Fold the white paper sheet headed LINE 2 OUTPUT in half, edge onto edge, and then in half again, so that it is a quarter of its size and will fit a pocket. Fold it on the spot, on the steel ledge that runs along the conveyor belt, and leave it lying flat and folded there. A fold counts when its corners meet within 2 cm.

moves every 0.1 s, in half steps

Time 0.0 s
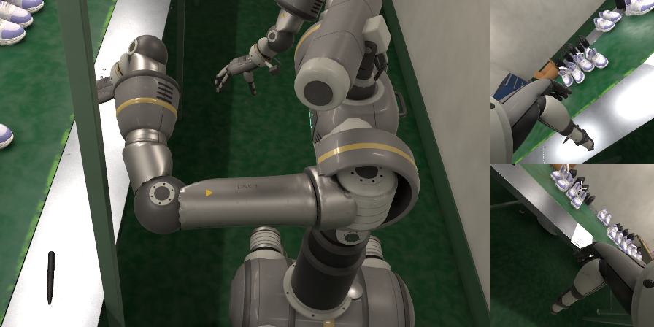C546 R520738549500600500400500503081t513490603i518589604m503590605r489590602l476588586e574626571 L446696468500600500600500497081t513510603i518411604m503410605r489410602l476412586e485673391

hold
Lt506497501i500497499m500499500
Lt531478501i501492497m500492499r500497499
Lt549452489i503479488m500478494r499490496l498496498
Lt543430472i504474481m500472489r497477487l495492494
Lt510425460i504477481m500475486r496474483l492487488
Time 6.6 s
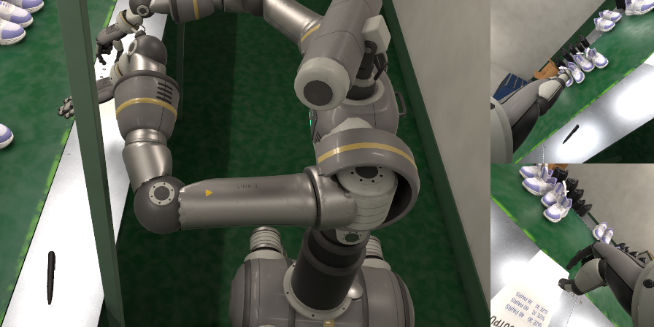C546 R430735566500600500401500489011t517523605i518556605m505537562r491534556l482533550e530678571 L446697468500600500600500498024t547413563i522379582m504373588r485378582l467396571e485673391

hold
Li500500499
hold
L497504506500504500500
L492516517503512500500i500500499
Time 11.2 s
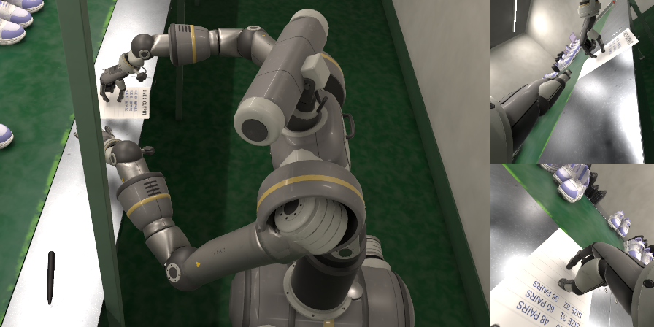C546 R430769566500600500401500488011t517523605i518556605m505537562r491534556l482533550e530716575 L432766504474593525557536426025t547413563i523379581m504373588r485378582l467396571e496752411

R501518501
R500518500
R500516500 Lm500498497
Rt498500500 L499504501
Rt497500500
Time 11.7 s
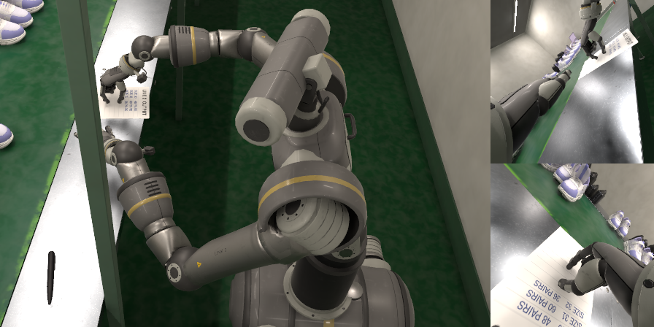C546 R430770566500600500401500489011t517522604i518556605m505537562r491534556l482533550e530717574 L432766504474593525557536426024t547413563i523379581m504373589r485378582l467396571e496752411

Rt496501500
Rt495501500i499500500 L499502501
R504514496t494501501 L500522503
R507510487t494501501i499500501 L501548501
R514510471t495501501 L501540501
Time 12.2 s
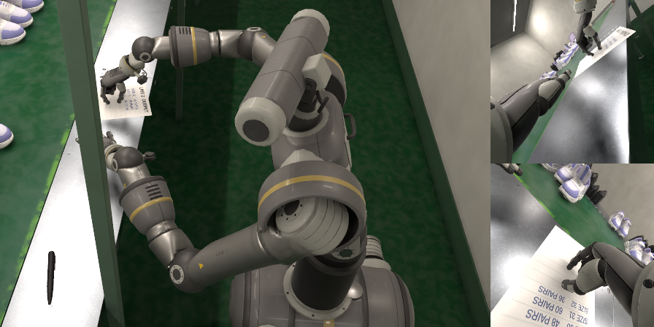C546 R430770564500600500401500489009t510525605i517556606m505537562r491534556l482533550e530717575 L433772504474593525557535426024t547413563i523379581m504373589r485378582l467396571e498753411

R522510451t497499500 L500516500
R526510439t501497500i501500500
R524510437t503496499i502500499 L500500500
R524510440t504496499i503502499
R526510441t505497499
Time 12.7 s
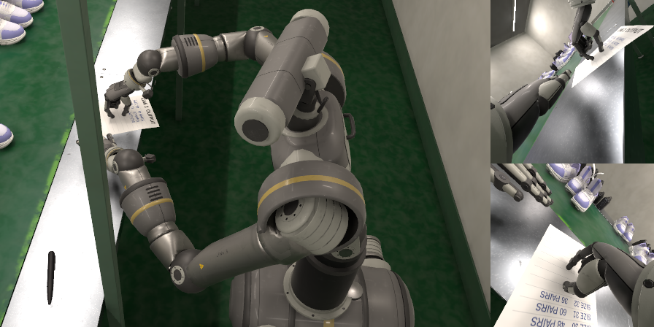C546 R436770548500600500401500489010t510523603i519555604m505537562r491534556l482533550e533717576 L433773504474593525557536426024t547413563i523379581m504373589r485378582l467396571e498754411

R518508459t505498500i500501500
R508508483t505498501i499501501
Rt503500502
Ri499501501
R501508499
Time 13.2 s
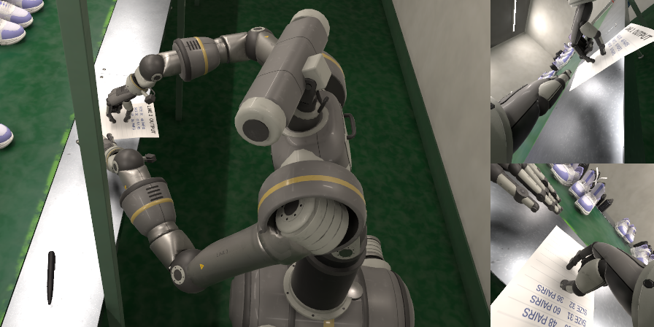C546 R438770545500600500401500489011t514523605i518555605m505537562r491534556l482533550e534717576 L433773504474593525557536426024t547413563i523379581m504373589r485378582l467396571e498754411

R501492499
R503472500
R521462509497498514500
R553474520494496533500
R558488517494496533500
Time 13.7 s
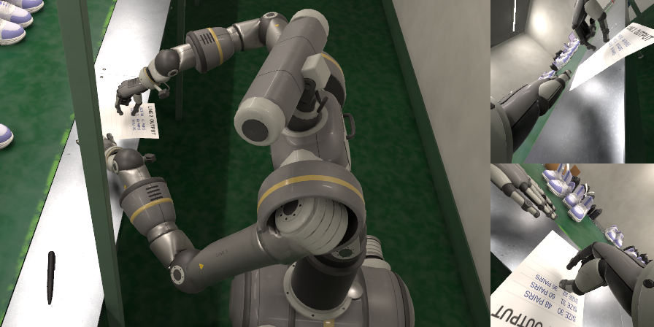C546 R445764547485599498402485487011t515522605i518556605m505537562r491534556l482533550e542707580 L433772505474593525557536426024t547413563i523379581m504373589r485378582l467396571e498754411

R540494508495496523500 L500502500
R524498507496498516500
R523498508497498514500
R523496508497498514500
R523498505497496514500
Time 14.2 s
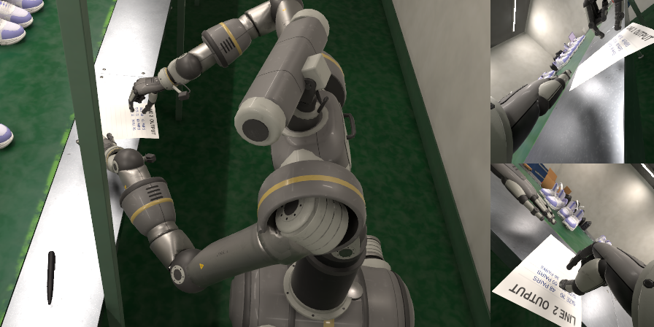C546 R451762549470595495406469485011t515522605i518556605m505537562r491534556l482533550e549691583 L433773505474593525557536426025t547413563i523379581m504373588r485378582l467396571e498754411

R524500507496496513500
R526498508496498513500
R526496508497498514500
R523496508497498514500
R523498508497498514500
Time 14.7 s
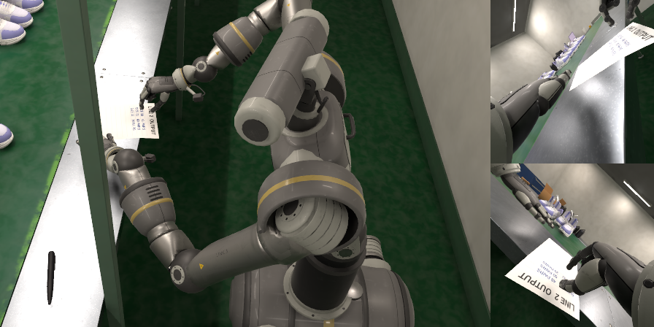C546 R458762551458590492411457483011t515522605i518556605m505537562r491534556l482533550e554685583 L433773505474593525557536426025t547413563i523379581m504373588r485378582l467396571e498754411

R524498507497498514500
R527496507496498516500
R538496512493496524500e521492498
R553494515494494533500e524490498
R547502512492494537500
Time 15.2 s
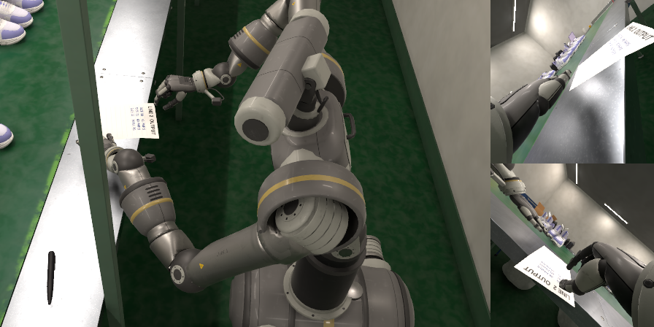C546 R468760554439578486424437483011t515522605i518556605m505537562r491534556l482533550e559682582 L433773504474593525557536426025t547413563i523379581m504373588r485378582l467396571e498754411

R526520505491496538500
R509532503491498538500
R504532501489500537500
R507528501491500538500
R507530501491502538500
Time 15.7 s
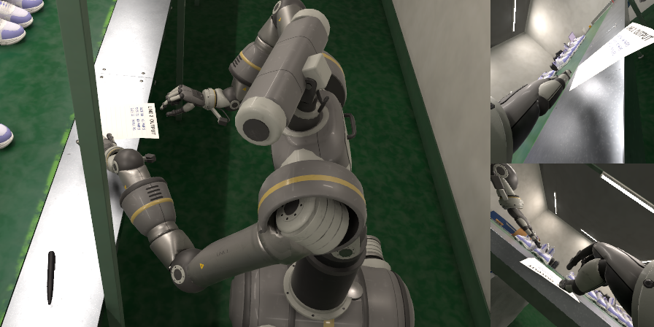C546 R471767554415549480452413488011t515522605i518556605m505537562r491534556l482533550e552696582 L433773504474593525557536426025t547413563i523379581m504373588r485378582l467396571e498754411

R507532501491502538500
R504532501491500538500
R504524501492500528500
Lm500498497
hold
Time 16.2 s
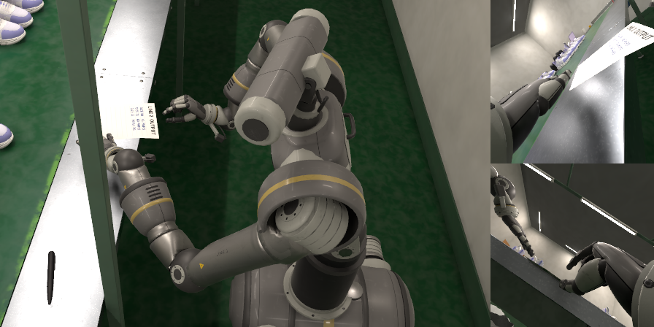C546 R472772554406526478474404494011t515522605i518556605m505537562r491534556l482533550e546712579 L433773505474593525557536426025t547413563i523379581m504373588r485378582l467396571e498754411

hold
R497502497t499500500i499500500 L500504506500498500500
R487506490500504500500t498502499i495499500 L506522534500490500500m500498497e496498524
R476510485500506500500t498506498i496499499r500500499 L511538558501482499500e495492543
R471510486500504500500t499512497i498492498m500500498r500500498l500500498 L507528542500488500500e498492534
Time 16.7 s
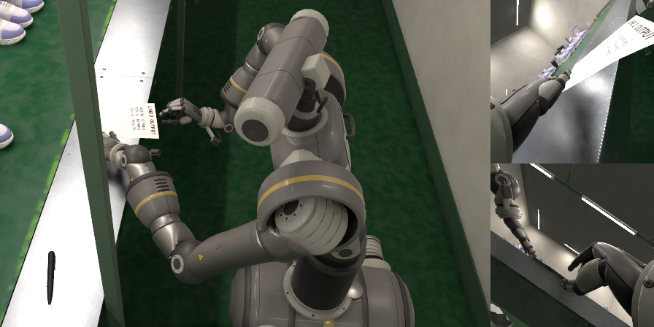C546 R468773552406526480474404495007t513526604i514555605m505537562r491534556l482533550e544714579 L434778512472593523563536431024t547413563i523379581m504373589r485378582l467396571e498753416

R474502492t499499500i499501500m501500500r500500499l500499500 Le500496511
R476500493t500503499i500496499m500500499l500500499
R474502495t500494501i499503501m500500501l500500501
R476502496
R477502495t500496501
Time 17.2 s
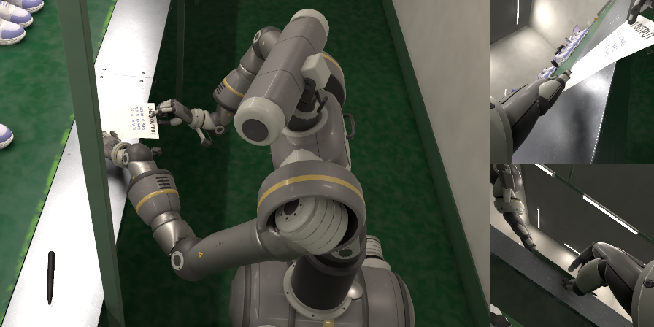C546 R461773551406526480474404495007t513525604i513554605m505537562r491534555l482533550e542717577 L434778513472593523563536431024t547413563i523379581m504373589r485378582l467396571e498752418

R486500497
R494500500
L501500501
hold
Rt500501500i500499500
Rt500504500i500496500
Ri500495500
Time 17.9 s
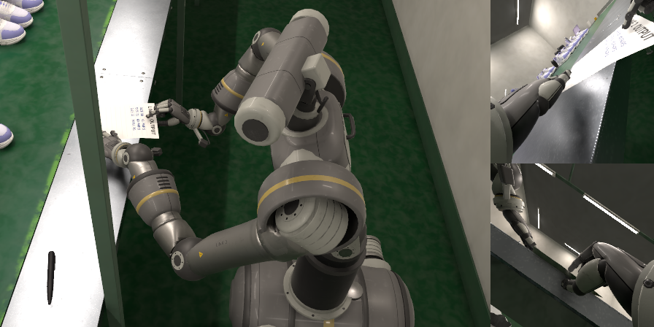C546 R460774551406526480474404495007t513525604i513553605m505537562r491534555l482533550e541717577 L434778513472593523563536431024t547413563i523379581m504373589r485378582l467396571e498752418

Rt500504500i501495500
Rt500504500i501495500
Ri501495500
Rt499504500i500495500
Rt499504500i500495499
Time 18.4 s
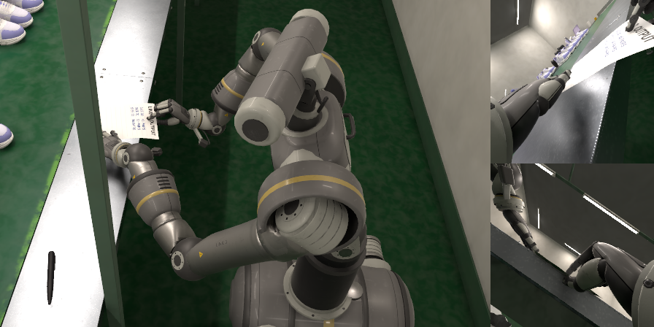C546 R460774550406526480474404495000t513531604i514546606m505537562r491534555l482533550e541717577 L434778513472593523563536431024t547413563i523379581m504373589r485378582l467396571e498752418

Rt500504500i501495499
Rt500504500i501495499
Rt500505500
Rt500506500
Rt500507499i500495498
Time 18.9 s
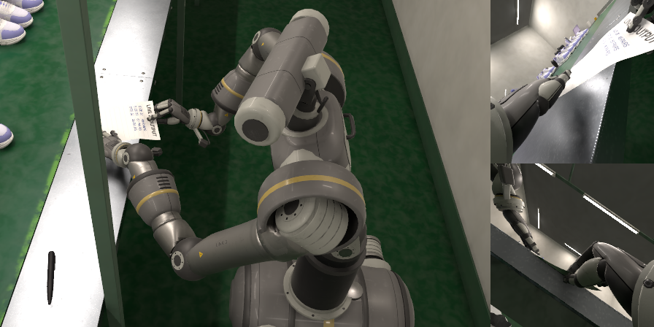C546 R460774551406526480474404495000t512533606i514544606m505537562r491534555l482533550e541717577 L434778513472593523563536431025t547413563i523379581m504373589r485378582l467396571e498752418

Ri500496499
Rt501507498i501493498m500500499r500500499l500500499
Rm500500498r500500498l500500498
Rm500500497
Rr500501498l501500498
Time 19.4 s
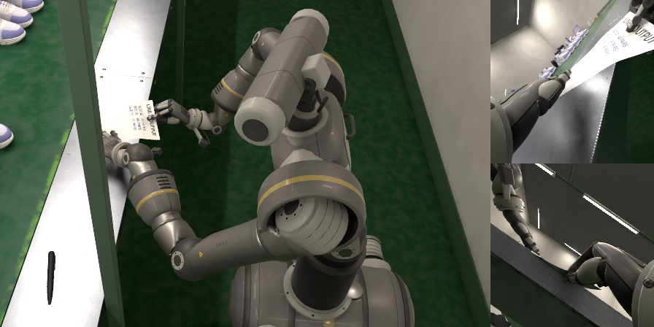C546 R460774551406526480474404495000t512534606i514544606m505537560r491533553l482533548e541717577 L434778513472593523563536431025t547413563i523379581m504373588r485378582l467396571e498752418

Rm500500498
L501502499500498500500
Rr500500499 L510516496500492500500e507508496
L518530493500488500500e510510490
L513534493500490500500e501504490
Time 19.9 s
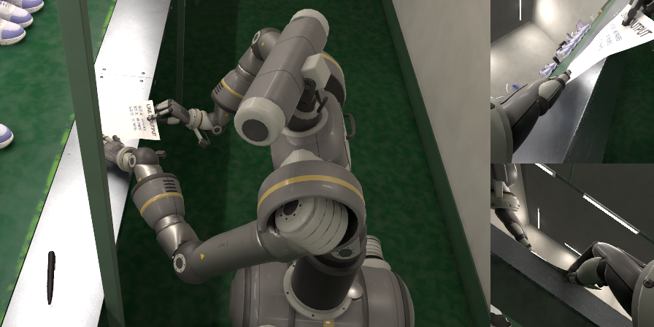C546 R460774551406526480474404495000t512534606i514544606m505537558r492534552l482533547e541717577 L437783512471593521567536435025t547413563i523379581m504373588r485378582l467396571e499754417

L504528499e493496493
L500518500e493496496
R500502500 Li500501501m500503503
Li500502503m500501501
Li500502502m500504504
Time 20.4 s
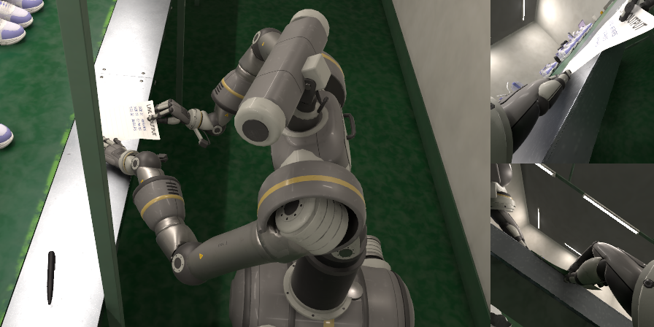C546 R460774550406526480474404495000t512534606i514544606m505537558r492534552l482533547e541717577 L437784512469593522567537436027t547413563i522378580m504370584r485378581l467396571e499753415

R499496501501500499500t501508497i501491497 Li500502501m500502501
R497482503505500486500t501512496i502488496m500500498r500501498l500501499 Lm500504504
R494466503511500471500r500500498l500500498 Li500502502m500502500
R493460502513500466500i502488496m500500497r500500498l500500498 L500508497m500505503
R490462499512500464500r500500498l500500498 Li500502502m500504502
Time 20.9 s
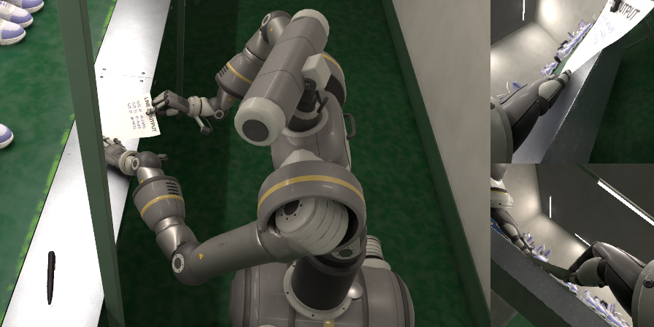C546 R459767551413547484454412488000t512534606i514543606m505537556r492534550l482533545e546706581 L437785512469593522567537436026t547413562i522378579m503370583r485377581l467396571e499754415

R489462497509500464500m500500498r500501498 Lt501500500m500502500r500501501
R486462497509500464500m500500498l500501498 Lt499499500i500502503m500502502
R482464496509498464500r500501498 Lt499499500i500503503m501503503
R479466493509498464500m500501498 Lm501503504r500502502
R477470495511500463500r500501499l500501499 Lt501500500i500503504m501504505
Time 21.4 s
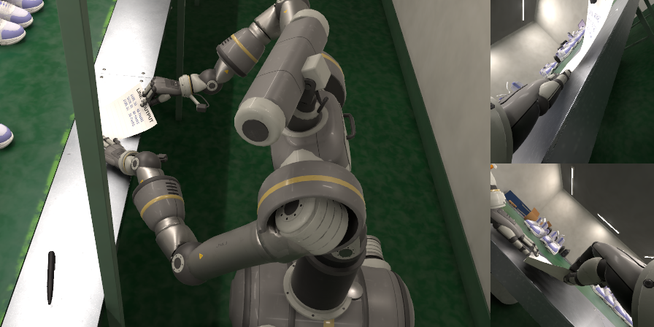C546 R455758550435575489428434481000t512534606i514543605m505537553r492535547l482534543e553690583 L437785512469593522567537436025t547413562i523379579m504371583r485378581l467396571e499753415

R477472495511500466500 Li500503504m501504506
R480478495508500474500
R483488495505500480500 Li500504505m500505507r500501502
R486492497505500483500 Lt499500500m500504505
R486492497504500484500 Lm500504505
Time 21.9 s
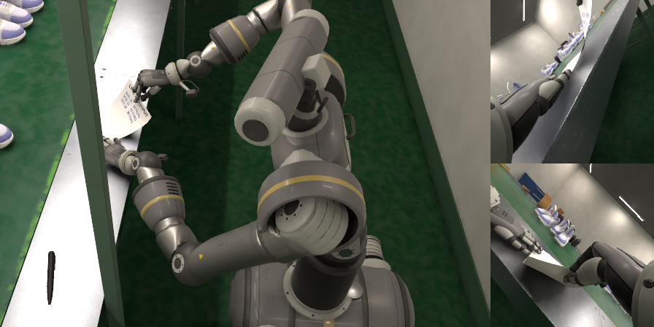C546 R451754549453588494415453477000t512534606i514543605m505538552r492536547l482535543e554687583 L437784512469592522567538436026t547413562i523379581m504371585r485378582l467396571e499754415

R487492496504500487500 Li500504505m501504505
R494496497501500493500 Lr501501500
R499500499500500497500 Lm500505506r501500500
Li500503503r501501501
Li500503504r500501500
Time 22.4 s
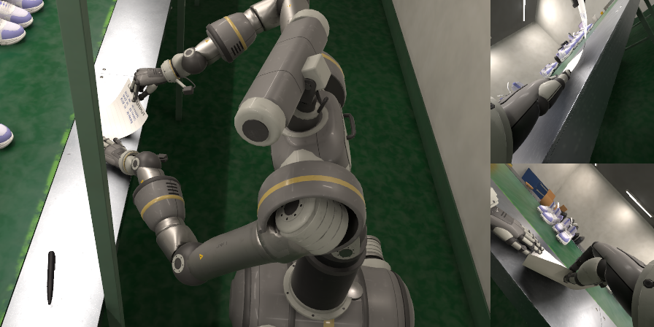C546 R449753548457590495413457476000t512534606i514543605m505538552r492536547l482535543e552687583 L437784512469592522567538436025t547413562i523379581m504371585r486378582l467396571e499754415

Rt500501500i500502501 Lr499500500
Rt501504499
Li499504505
Rt501502499i501502500 Li499504504
Rt501502499i501502501 Lm501505505
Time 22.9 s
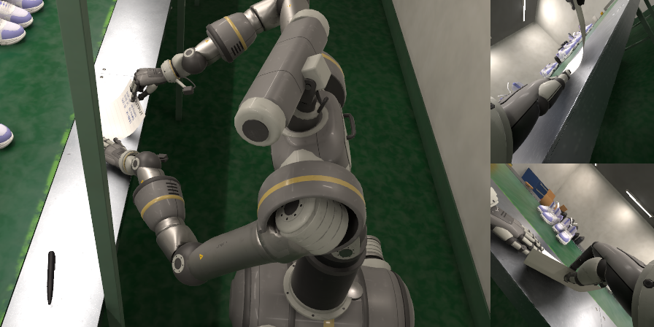C546 R450753548457590495413457476000t512535605i514547606m505538552r492536547l482535543e552687583 L437784512469592522567538436025t547413562i522380582m503371586r485378582l467396571e499754415

Rt501503499
Rt501505498i501502500 Li500503503m501504504
Rt501505498i501502500 Li500503502m501504504
Li500503502
Rt501505498i501502500 Li500503502
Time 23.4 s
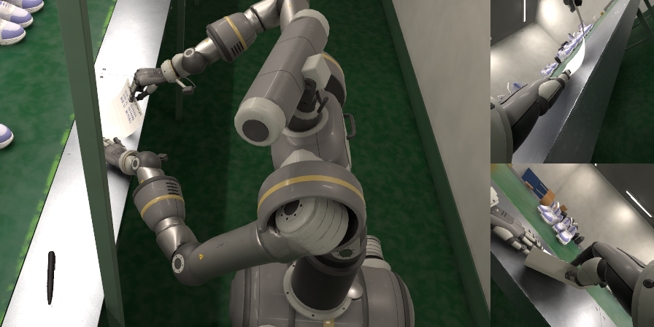C546 R450753548457590495413457476000t513540603i516551607m505538552r492536547l482535543e552687583 L437784512469592523567538436024t547413562i522380582m503372586r485378582l467396571e499754415

Rt501504498i501502500 Li500503501
Rt501504498i501502500 Li500502500
Rt501504498i501502500 Li500502500
Rt501504497i501502500 Li500502500
R496500501501500496500i501502500 Li501499498
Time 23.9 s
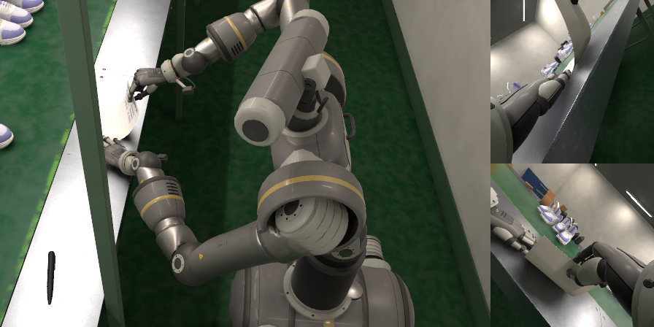C546 R449753548457590495413457476000t514545600i517555607m505538552r492536547l482535543e552687583 L437784512469592522567538436025t547413562i522380579m504371585r485378582l467396571e499754415

R490498502504500490500t501504497i500502500 Li500502502
R487498499505500486500t501504498i500502500 Li500501502
R487498499504500484500t501503498i500502500 Li500500502r500501500
R484498499504500484500 Li500501503m500506506
R480496498507502481500i500502500 Lm500506507
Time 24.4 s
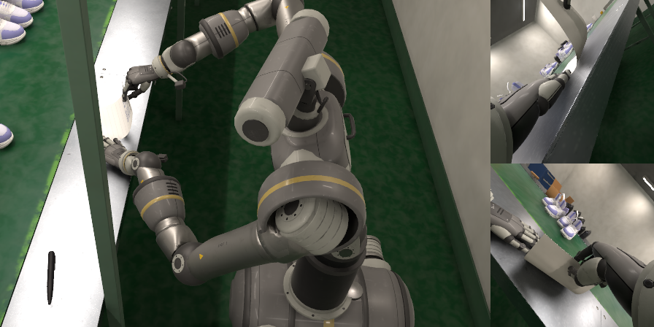C546 R446752548470595499408471475000t515549598i518558607m505538552r492536547l482535543e549689583 L437784512469593522567538436026t547413562i523379580m504370584r485378581l467396571e499754415

R480494498507502476500e493584496
R480494495507498473500e483610486 Li500503504
R476498493508498469500
R463494489511498466500 Lr500500501
R460498487511498463500
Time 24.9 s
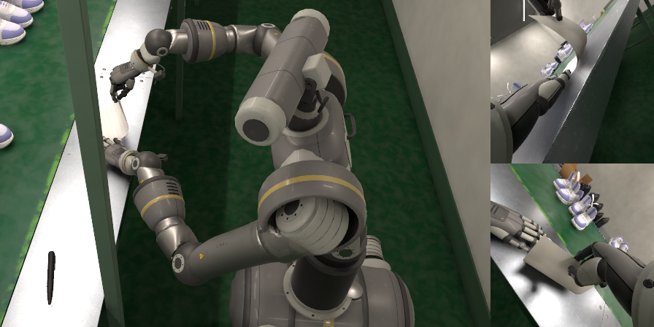C546 R440751546498600506404500474000t516549597i518560607m505538552r492536547l482535543e538715577 L437784512469592522567538436025t547413562i523379581m504371585r485378582l467396571e499753415

R460500487511500463500
R459504488512500464500 Li500502503
R456508488512500464500
R456512488511500466500 Li500502502
R457516490511500466500 Lr500500499
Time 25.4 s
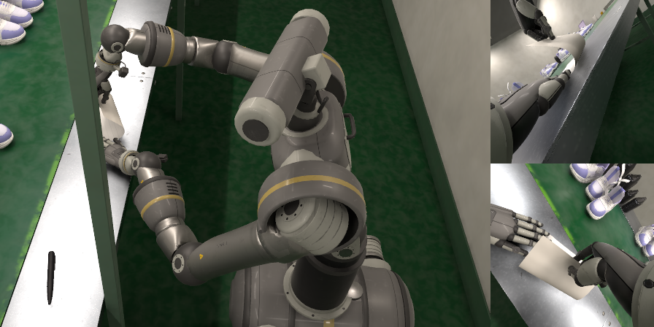C546 R429753543532594515410535475000t516549597i518560607m505538552r492536547l482535543e511722564 L437784512469592522567538436025t547413562i523379581m504371585r485379582l467396571e499753415

R459520488512500464500 Li499503503m501506506
R459526488511500466500 Li499502502r500500499
R464530491508500474500 Lm501506506
R472532492507500484500 Lr500500501
R479534493 Li500502501
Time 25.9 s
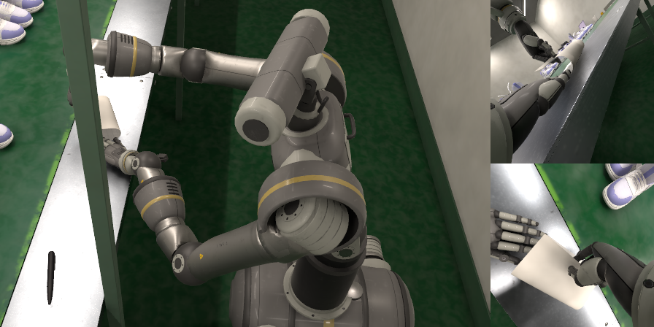C546 R420760541554582521421558478000t516549597i518560607m505538552r492536547l482535543e492719548 L437784512469592522567538436025t547413562i522380582m503372586r485378582l467396571e499753415

R484536496501500499500 Li500502501
R492534500 Li500502500
R494526500
R499514501 Li500501499r500500499
hold
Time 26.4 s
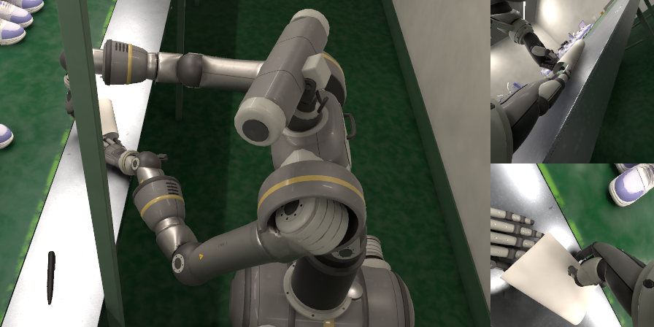C546 R419766540554581522421558478000t516549597i518560607m505538552r492536547l482535543e490720544 L437784512469592522567538436025t547413562i523380580m504371585r485379582l467396571e499753415

Li500501501
hold
R500502500 Li499502502
R503504497500494500500 Li499502503r500500501
R506508494500490500500
R503512497 Li500502504
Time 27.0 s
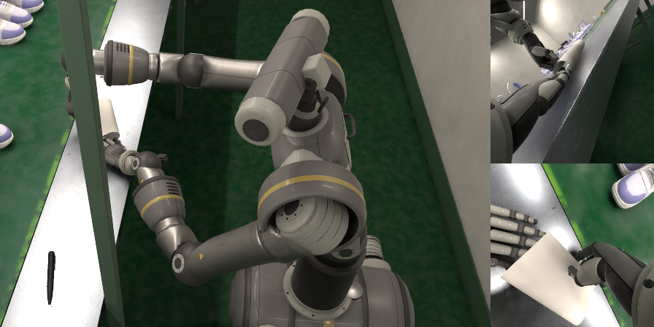C546 R420767540553582524422558475000t516549597i518560607m505538552r492536547l482535543e491721545 L437784512469592522567538436025t547413562i522379580m504371585r485378582l467396571e499753415

R500514500 Li500501502
Li500502503m500507507
R501510501 Li500503503
Ri501502500 Li500503504
Ri501502500
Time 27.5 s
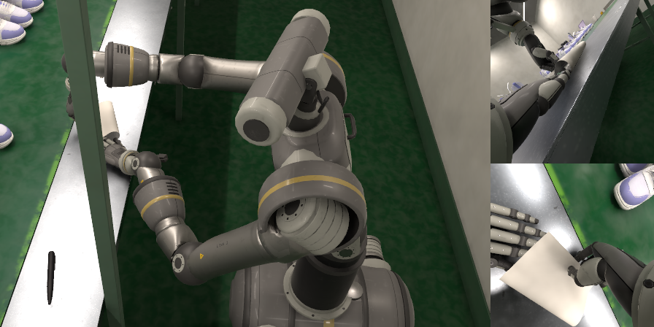C546 R419768540552582524422557475000t516549597i517557607m505538552r492536547l482535543e491722544 L437784512469592522567538436025t547413562i522379581m504371585r485378582l467396571e499753415

hold
Ri501502500
L504502499496494496500i500504504m500507507
Ri501501500 L510494493496486496500e501502501
Ri500500499 L525490471497488497500m499507507e499504469
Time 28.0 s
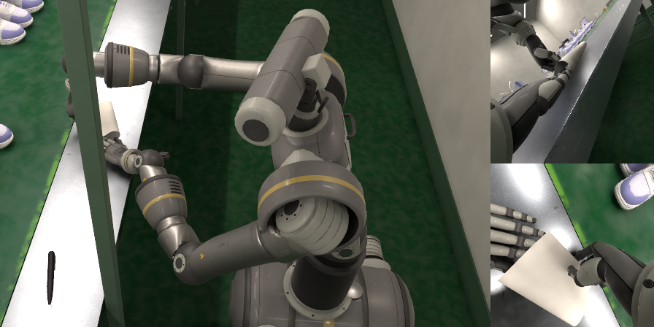C546 R419768540552582524422557475000t516549597i519557606m505538552r492536547l482535543e491722545 L438783511469593520570537439023t547413562i523381583m505373587r485379582l467396571e499754416

Ri499499499 L540486447i500502501m499505505r500500499e504512441
L530454460i500498498m499503503e496502455
L507422493i500497497m500497498e477484492
Rt500501500 L486438531i500497497m500494495e468470528
R501506501 L476478557m500495495e463458550
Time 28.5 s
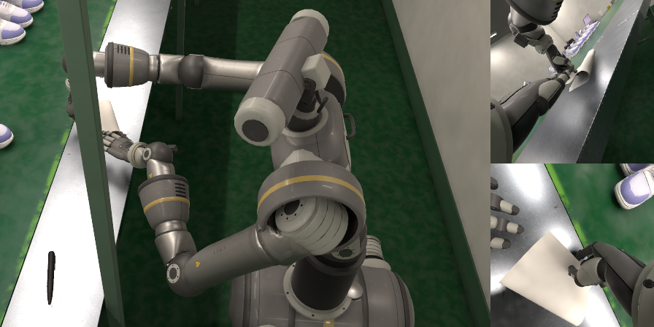C546 R419768540552582524422557475000t516550597i518557605m505538552r492536547l482535543e491722545 L443771507469593519572536440023t547413562i522380582m504374589r485379581l467396571e496752410

L470498568m500497497e457446556
L472502567m500500499e460444556
Ri500498500 L482518541m500500499e474462536
L497536514e487484510
L503542500m500501500e493494499
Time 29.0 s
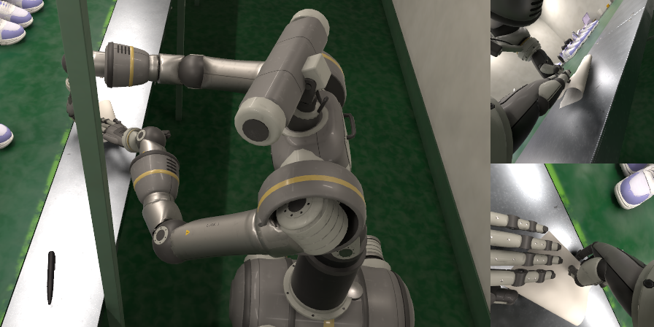C546 R419768540552582524422557475000t516550597i518557605m505538552r492536547l482535543e491722545 L438774520469593518572536440023t547413562i523380581m504374590r485379581l467396571e487741420

R501506501 L503542500m500497496e496494499
L507534501m500496495e497496500
L509522503e497498500
L507518501r500500501e501502501
L507518501e506506503
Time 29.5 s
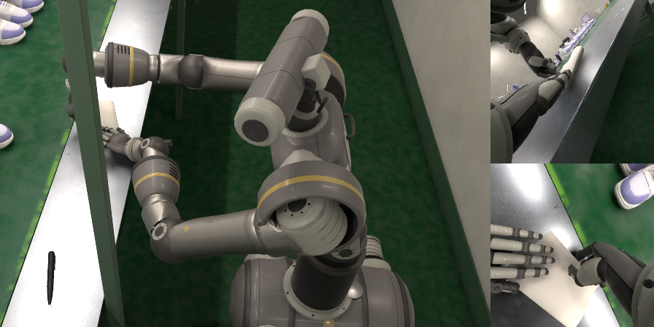C546 R419768540552582524422557475000t516550597i518557606m505538552r492536547l482535543e491722545 L439782520469593519572536440024t547413562i523380581m504374589r485378581l467396571e487740420

L507518501m500501500
L503520500m501500500
L501518499m502500499
Lm502499498
Lm502500499
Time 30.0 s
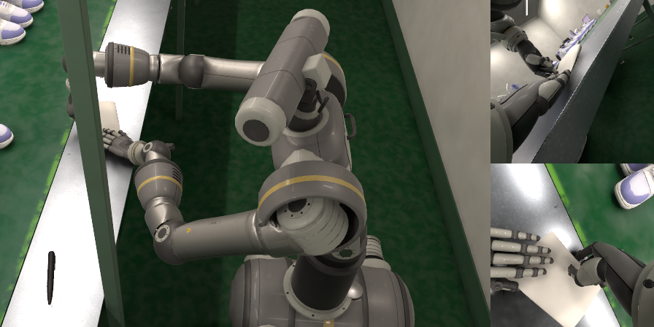C546 R420768540552582524422557475000t516549597i518557606m505538552r492536547l482535543e491722545 L440784520468593520571537441026t546413562i522378579m502370584r485378582l467396571e488742421

Li500502503m503500499
Rt498486506i497498500m500499510r500498509l501498508 Lt501500501m503501499
R500504500t496467508i494497500 Li500503504m503501499
R500502500t496463507i494497500 Lm503501498
Rt498481503r500500502l500500502 Li500504505m503500498
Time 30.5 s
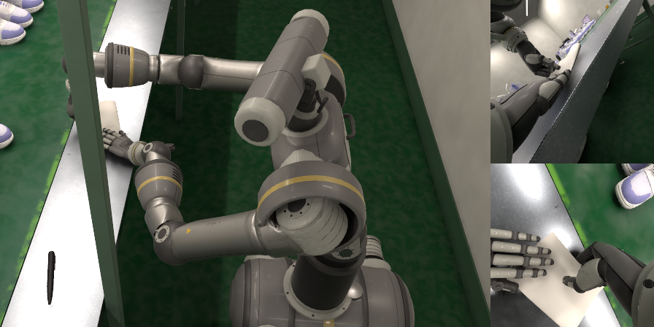C546 R420768540553582524422558475009t512524605i513554606m505537562r492534555l482533550e491722545 L440785520468593520571538441027t547413562i522377579m504369583r485377581l467396571e488742420

R499498501t500499500i497499499 Lt500501501i500505505m502500497r500502502
R499498501t501507499i499500499 Lm501501500
Ri500501500 Lm499501503
R500500500i500501500 Li501506506m498502504r500502502
R499500499499498501500t500501500 Lm498500502
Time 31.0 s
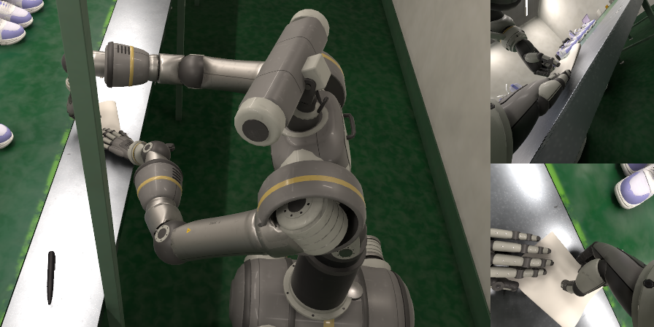C546 R420768540553582524422558475010t513523604i513555605m505537562r492534556l482533550e491722545 L440784520468593520571537440027t547413562i522378579m505370583r485378581l467396571e488742420

R491500497497498506500 Lt500500501i501506507m498502503r500502502
R484498496495500511500
R481498493493500516500 Li500507507m499503503r500502503
R481494493493500519500 Li500507507m499503503
R483472495491500524500 Lt499500500m499503503r501502502
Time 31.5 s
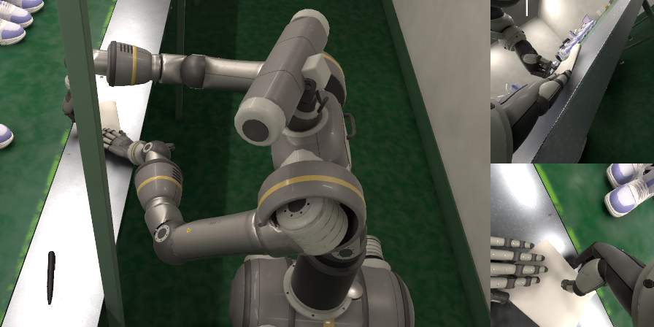C546 R416767538543588521416547472009t513524604i513554605m505537562r492534556l482533550e493723546 L440784520468592520571538440026t547413563i522379580m504370584r485378582l467396571e488742420

R490452499488498530500 Li501507508m499503504
R504460504489478526500
R517484511490454519500
R520496514490444516500
R522496515492442514500 Lm499503504
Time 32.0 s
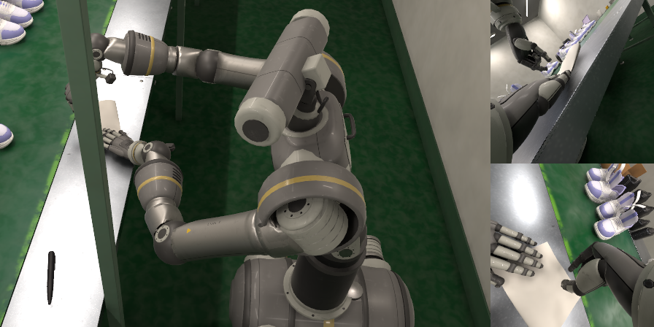C546 R417759540517597519421524444009t513524604i513554605m505537562r492534556l482533550e502724555 L440784520467592520571538441026t546413563i522379581m504370585r485379582l467396571e488742420

R523496517492440514500e529494528 Li501507508
R523496517492440514500 Li501508508m499504504
R523498517492440514500 Lt500500499r500501501
R522498515490440516500 Lr500500501
R522498515492442514500
